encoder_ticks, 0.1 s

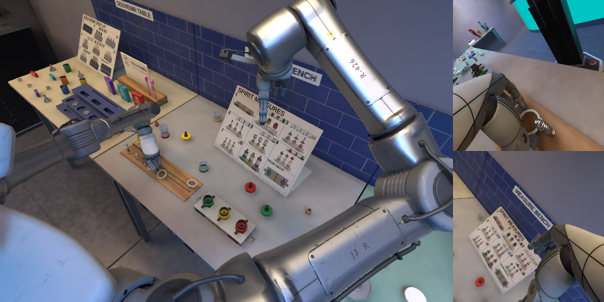R joints 77 63 -36 105 -109 99 -129, 600 -207 500, 0 0 -100, 100 0 0, 104, tips 9 -10 133, 25 112 135, 7 113 135, -11 113 131. L joints 59 23 -48 26 93 -97 -126, 656 260 11, -3 -3 -100, 68 74 -4, 29, tips 15 -19 122, 16 -82 123, 7 -47 80, -11 -44 72. Torso joints 869. Base. Camera 56 -300 892, 66 24 -72, 35 -94 1
2920,2770,1640,3246,804,3177,577,104,9,-10,133,25,112,135,7,113,135,-11,113,131,2724,2310,1507,2342,3107,946,613,29,15,-19,122,16,-82,123,7,-47,80,-11,-44,72,869,0,0,2048

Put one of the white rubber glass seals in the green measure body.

2921,2770,1640,3246,804,3177,577,104,9,-10,133,25,112,135,7,113,135,-11,113,131,2724,2310,1507,2344,3107,946,614,23,16,-23,122,17,-77,123,7,-47,80,-10,-43,72,869,0,0,2048
